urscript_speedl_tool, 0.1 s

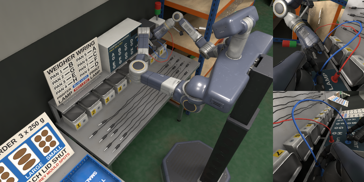R 115 1011 1434, -48 76 44, -60 9 -80, 3, tips 18 33 107, 19 58 108, 7 45 62, -10 43 56, -22 42 51. L 31 943 1318, -44 80 41, -67 1 -74, 3, tips 18 -34 107, 18 -58 108, 6 -45 62, -10 -43 56, -22 -42 51. Base. Camera 1236, 0 74 68, 100 1 0

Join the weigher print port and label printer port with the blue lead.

speedl(in_tool([0.000, 0.000, 0.000, 0.00, 0.00, 0.00]), a=5) # right
rq_move(255) # right
set_thumb([0.000, 0.000, 0.000]) # right
set_index([0.000, 0.000, 0.000]) # right
set_middle([0.000, 0.000, 0.000]) # right
set_ring([0.000, 0.000, 0.000]) # right
set_little([0.000, 0.000, 0.000]) # right
speedl(in_tool([-0.004, -0.002, -0.003, -0.02, -0.16, 0.02]), a=5) # left
rq_move(254) # left
set_thumb([-0.001, -0.021, -0.008]) # left
set_index([0.010, 0.024, -0.005]) # left
set_middle([0.000, 0.000, 0.000]) # left
set_ring([0.000, 0.000, 0.000]) # left
set_little([0.000, 0.000, 0.000]) # left
set_base([0.000, 0.000, 0.00])
